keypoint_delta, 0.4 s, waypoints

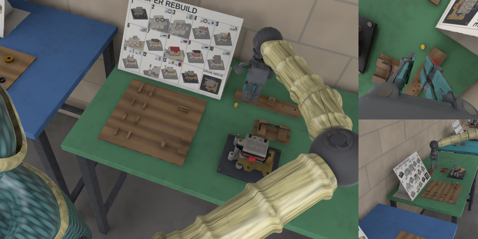R 312 893 834, -1 100 -1, 13 1 99, 25. Base. Camera 971, 5 78 62, 100 -7 0

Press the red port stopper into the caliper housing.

R523513560522500504480499499 B500500500
